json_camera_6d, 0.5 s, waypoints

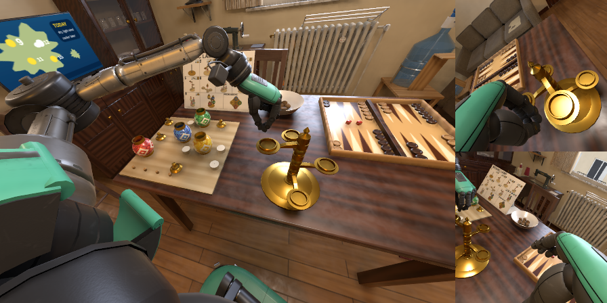R 446 -40 151, -26 57 78, -14 -82 55, 96, tips 15 -12 123, 21 106 124, 4 106 125, -13 107 122, -28 104 102. L 97 -70 416, 11 69 72, -99 0 16, 0, tips 15 -42 124, 23 -51 125, 6 -50 125, -10 -42 57, -22 -41 52. Base. Head 35 37. Camera 477, -11 -69 -72
{"right": {"position": [0.446, -0.040, 0.151], "rotation": [-0.957, -0.034, -0.288, -0.137, -0.822, 0.552], "gripper": 0.096, "thumb": [0.015, -0.012, 0.123], "index": [0.021, 0.106, 0.124], "middle": [0.004, 0.106, 0.125], "ring": [-0.013, 0.107, 0.122], "little": [-0.028, 0.104, 0.102]}, "left": {"position": [0.097, -0.070, 0.416], "rotation": [-0.112, 0.724, -0.680, -0.988, -0.005, 0.157], "gripper": 0.000, "thumb": [0.015, -0.042, 0.124], "index": [0.023, -0.051, 0.125], "middle": [0.006, -0.050, 0.125], "ring": [-0.010, -0.042, 0.057], "little": [-0.022, -0.041, 0.052]}, "base": [0.000, 0.000, 0.000], "head": [0.619, 0.647]}

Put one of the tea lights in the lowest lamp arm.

{"right": {"position": [0.446, -0.040, 0.151], "rotation": [-0.957, -0.033, -0.288, -0.137, -0.822, 0.552], "gripper": 0.096, "thumb": [0.015, -0.012, 0.123], "index": [0.021, 0.106, 0.124], "middle": [0.004, 0.106, 0.125], "ring": [-0.013, 0.107, 0.122], "little": [-0.028, 0.104, 0.102]}, "left": {"position": [0.046, -0.066, 0.436], "rotation": [-0.263, 0.717, -0.646, -0.958, -0.117, 0.261], "gripper": 0.042, "thumb": [0.015, -0.015, 0.125], "index": [0.024, -0.074, 0.125], "middle": [0.006, -0.075, 0.125], "ring": [-0.010, -0.041, 0.065], "little": [-0.022, -0.040, 0.057]}, "base": [0.000, 0.000, 0.000], "head": [0.619, 0.647]}
